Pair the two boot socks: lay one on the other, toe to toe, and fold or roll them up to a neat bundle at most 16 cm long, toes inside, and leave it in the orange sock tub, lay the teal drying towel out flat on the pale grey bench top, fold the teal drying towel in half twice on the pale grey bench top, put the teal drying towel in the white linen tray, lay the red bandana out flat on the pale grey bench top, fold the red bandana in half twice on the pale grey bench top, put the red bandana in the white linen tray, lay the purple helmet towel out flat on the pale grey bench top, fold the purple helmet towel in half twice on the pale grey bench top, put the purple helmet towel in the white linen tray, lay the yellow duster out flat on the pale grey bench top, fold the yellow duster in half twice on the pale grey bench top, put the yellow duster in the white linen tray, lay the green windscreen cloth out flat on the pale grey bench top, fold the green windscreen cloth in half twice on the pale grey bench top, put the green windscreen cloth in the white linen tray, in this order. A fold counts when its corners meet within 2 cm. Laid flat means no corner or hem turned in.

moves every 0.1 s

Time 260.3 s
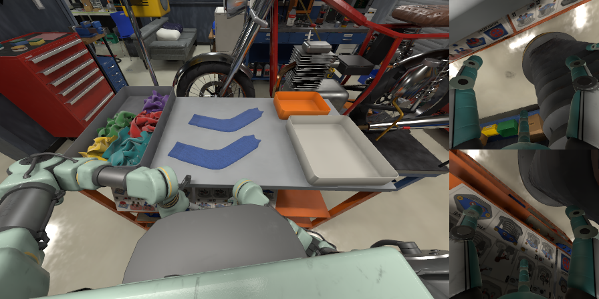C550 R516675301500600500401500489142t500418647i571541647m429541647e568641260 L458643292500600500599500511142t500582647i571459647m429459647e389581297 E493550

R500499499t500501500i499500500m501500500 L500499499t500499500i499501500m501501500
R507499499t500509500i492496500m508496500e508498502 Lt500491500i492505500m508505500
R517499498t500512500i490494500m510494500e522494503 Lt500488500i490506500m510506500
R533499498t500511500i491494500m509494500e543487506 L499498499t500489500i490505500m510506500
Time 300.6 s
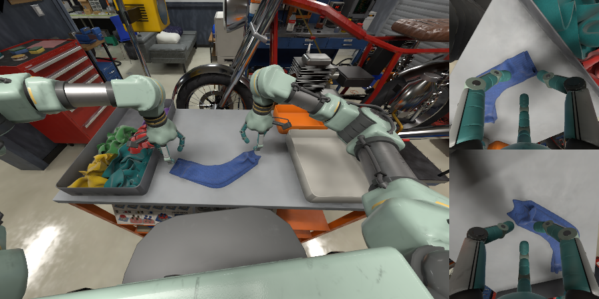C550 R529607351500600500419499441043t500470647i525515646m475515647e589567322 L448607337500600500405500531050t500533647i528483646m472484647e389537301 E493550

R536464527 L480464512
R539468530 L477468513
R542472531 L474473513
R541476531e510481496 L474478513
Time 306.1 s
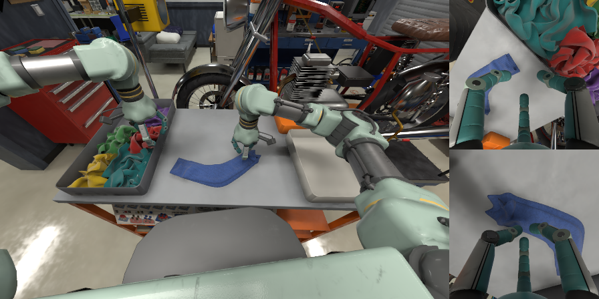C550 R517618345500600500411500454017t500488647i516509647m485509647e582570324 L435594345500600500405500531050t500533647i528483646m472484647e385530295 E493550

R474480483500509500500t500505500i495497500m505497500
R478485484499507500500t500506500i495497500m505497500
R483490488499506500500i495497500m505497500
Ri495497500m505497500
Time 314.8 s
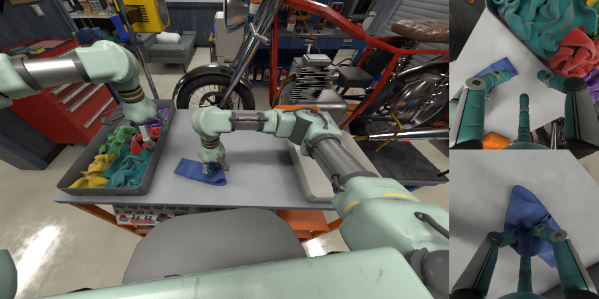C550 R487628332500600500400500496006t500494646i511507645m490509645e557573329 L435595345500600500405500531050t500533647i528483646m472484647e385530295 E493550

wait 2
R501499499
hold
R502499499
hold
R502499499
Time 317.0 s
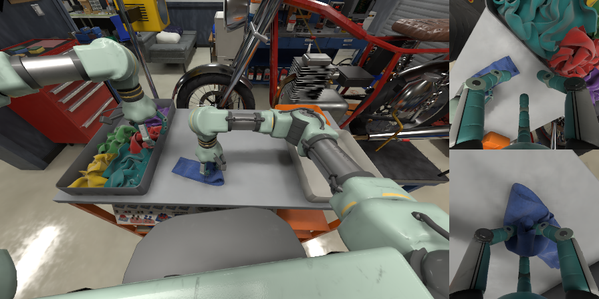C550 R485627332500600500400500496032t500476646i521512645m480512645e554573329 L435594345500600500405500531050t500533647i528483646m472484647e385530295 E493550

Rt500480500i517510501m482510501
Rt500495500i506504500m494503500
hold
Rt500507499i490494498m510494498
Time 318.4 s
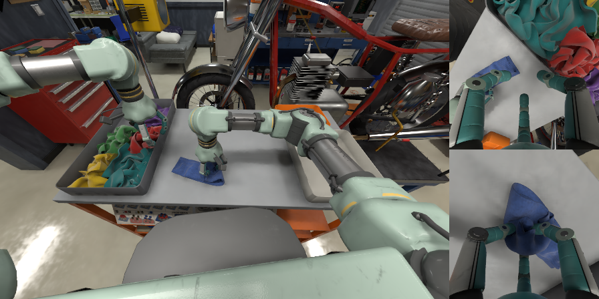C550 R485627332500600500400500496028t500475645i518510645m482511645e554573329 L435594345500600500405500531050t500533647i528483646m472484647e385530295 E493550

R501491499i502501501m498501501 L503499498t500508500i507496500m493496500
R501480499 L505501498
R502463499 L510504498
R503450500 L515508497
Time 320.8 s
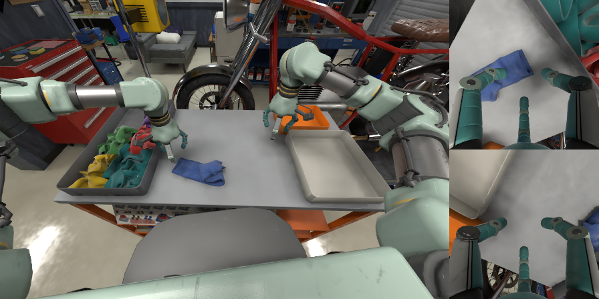C550 R547599357500600500401500489066t500459647i535520647m464520647e602555316 L449612342500600500404500527066t500541647i535479646m465480647e391539303 E493550

hold
hold
hold
R498498498
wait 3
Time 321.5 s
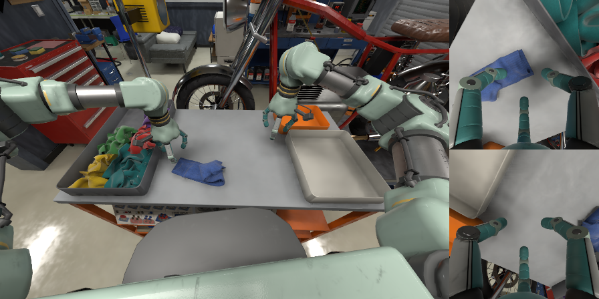C550 R547599357500600500401500489066t500459647i535520647m464520647e601555316 L449612342500600500404500527066t500541647i535479646m465480647e391539302 E493550

R498499498
R490500495e492505505
R480502490
R466504483
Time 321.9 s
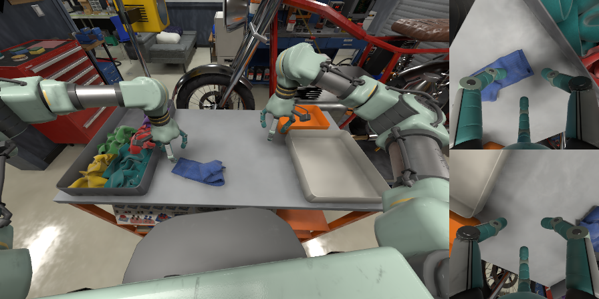C550 R543599356500600500401499489066t500459647i535520647m464520647e600556317 L449612342500600500404500527066t500541647i535479646m465480647e391539302 E493550

R456506477
R449509474
R446511474
R446515475e461511518
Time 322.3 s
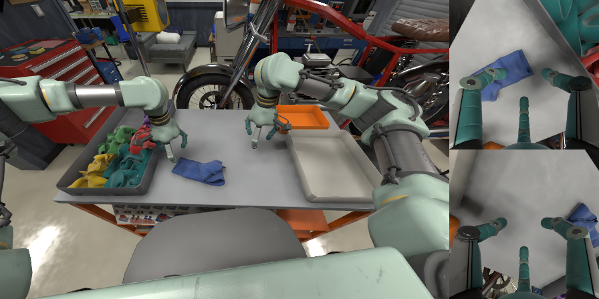C550 R527602348500600500401500489066t500459647i535520647m464520647e592556321 L449612342500600500404500527066t500541647i535479646m465480647e391539303 E493550

R446516477
R448519478
R449519479
R450522479
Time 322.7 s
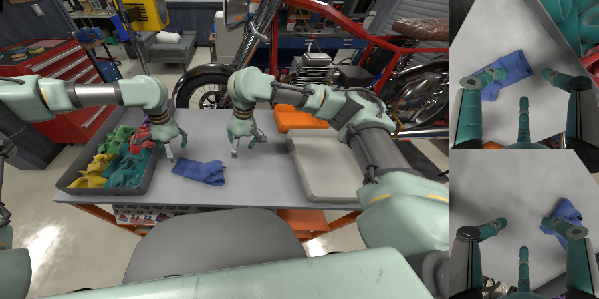C550 R512607342500600500401500489066t500459647i535520647m464520647e579558327 L449611342500600500404500527066t500541647i535479646m465480647e392538302 E493550

R453524479e458521509
R461522482e463522506
R470517486
R482510491
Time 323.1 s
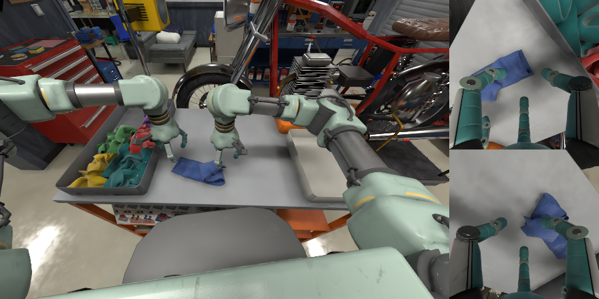C550 R497615336500600500401500489066t500459647i535520647m464520647e567564329 L449611342500600500404500527066t500541647i535479646m465480647e392538302 E493550

hold
hold
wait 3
R501499499
R502499499
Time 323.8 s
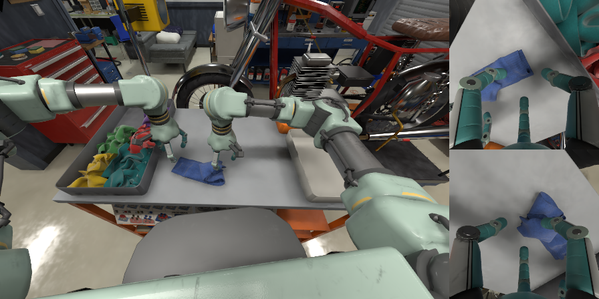C550 R496616336500600500401500489066t500459647i535520647m464520647e565565330 L449611342500600500404500527066t500541647i535479646m465480647e392538302 E493550

hold
hold
hold
hold
R498507502t500503499i497498499m503498499
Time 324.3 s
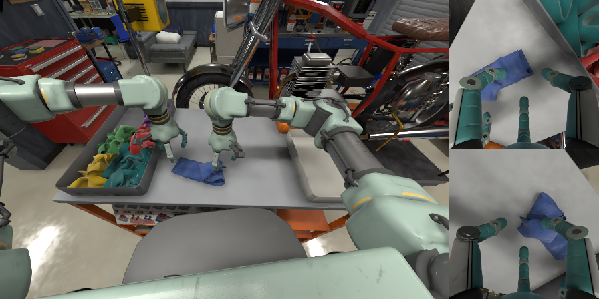C550 R496616336500600500401500489066t500459647i535520647m464520647e565565329 L449611342500600500404500527066t500541647i535479646m465480647e392538302 E493550

R495515505t500510498i489494498m511494498
R493523506t500504499i496498499m504498499
R493526504t500499501i502501501m499501501
R496528502
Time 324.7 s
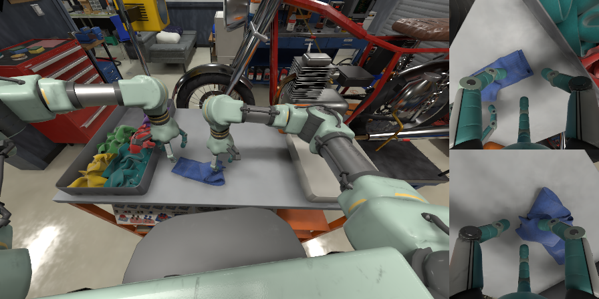C550 R494624338500600499401500489057t500463646i532518646m469518646e563570329 L449611342500600500404500527066t500541647i535479646m465480647e392538302 E493550

R498527500t500497501
R500520499
hold
hold
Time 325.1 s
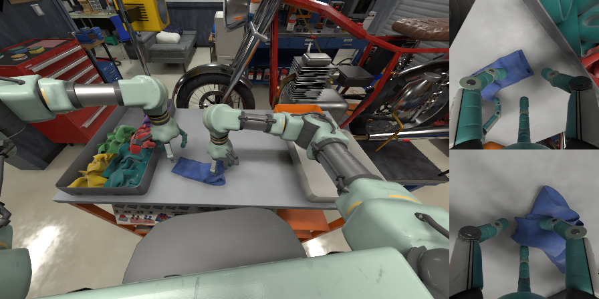C550 R494629338499600499401499489061t500461647i533518646m467519647e563576328 L449611342500600501404500527066t500541647i535479646m465480647e392538303 E493550

hold
Ri501502501
hold
Ri502503501
Rt500506500i497499501m504497500
hold
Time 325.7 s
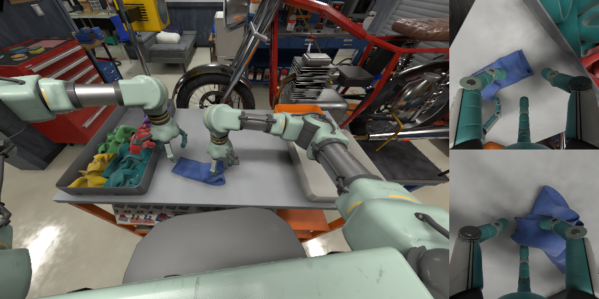C550 R494630338499600499401499489061t500461647i533518646m467519647e563576328 L449611342500600500404500527066t500541647i535479646m465480647e392538303 E493550

Rt500506500i496499501m505497500
Rt500506500i496499501m505498500
Rt500506500i496498501m505498500
Rt500506500i496498501m505497500
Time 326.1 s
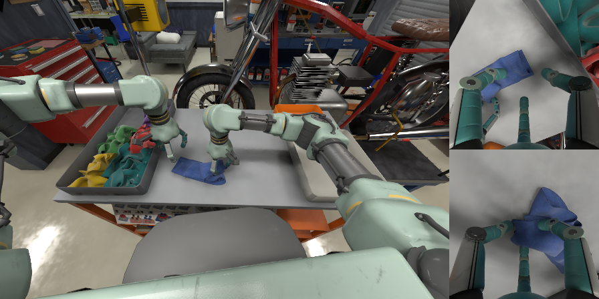C550 R494629338499600499401499489047t500471647i530517646m473516647e563576328 L449611342500600501404500527066t500541647i535479646m465480647e392538303 E493550

Rt500506500i496498501m504497500
Rt500506500i496498500m505497500
Rt500506500i496498500m505497500
Rt500506500i496498500m505497500
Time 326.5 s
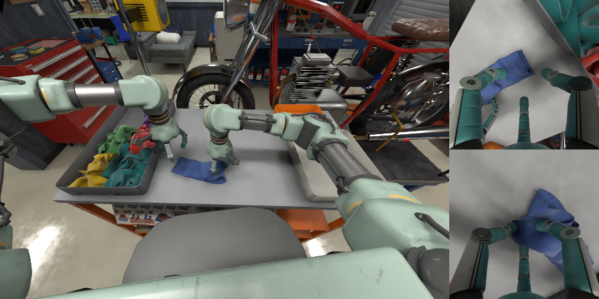C550 R494629338499600499401499489037t500477647i526515646m477513647e563576328 L449611342500600501404500527066t500541647i535479646m465480647e392538303 E493550

Rt500506500m505497500
Rt500506500i496498501m505497500
Rt500506500m505497500
Rt500506500i497499501m506497500
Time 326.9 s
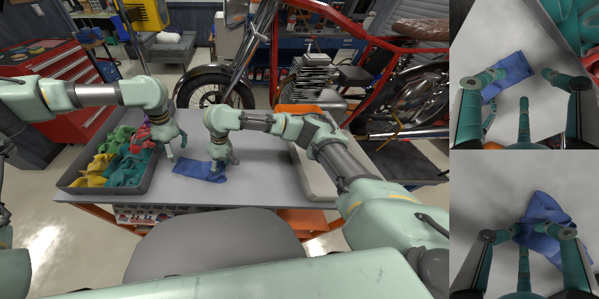C550 R494629338499600499401499489025t500485647i523513646m483510647e563576328 L449611342500600500404500527066t500541647i535479646m465480647e392538303 E493550

Rt500506499i496498500m506497499
Rt500506499i496498500m506497499
Rt500506499m506497499
Rt500505500i501501501
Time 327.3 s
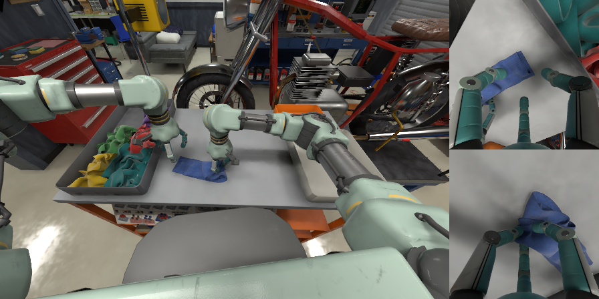C550 R494629338499600499401499489016t500490647i521512646m487508648e563576328 L449611342500600501404500527066t500541647i535479646m465480647e392538303 E493550

Rt500506499m506496499
Rt500507499i501501500m506495499
Rt500505497i496498499m506495496
Rt500518490i480489491m521486485
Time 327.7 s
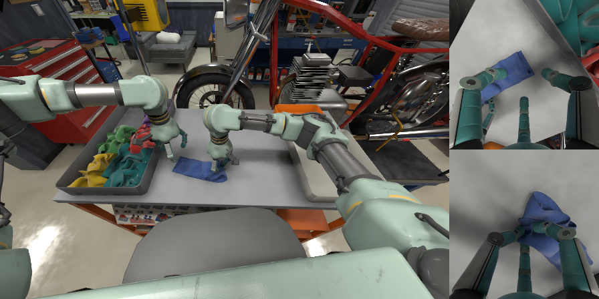C550 R494629338499600499401499489015t500492648i521512646m489508648e563576328 L449611342500600500404500527066t500541647i535479646m465480647e392538303 E493550

Rt500528480i468482480m534479471
Rt500532476i465480474m537476464
Ri471484477
hold
Ri472485478
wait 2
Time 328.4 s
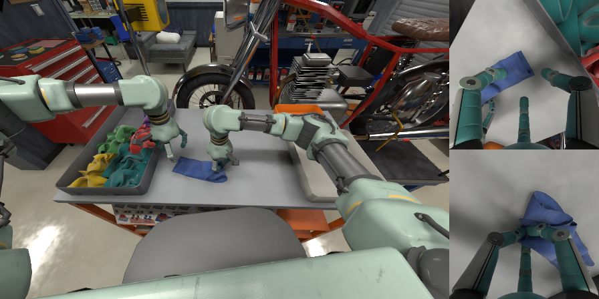C550 R494630338500600500401500489006t500495646i513506643m491509647e563576328 L449611342500600500404500527066t500541647i535479646m465480647e392538302 E493550

R500499499
R500497499
hold
R501496499
R501496499
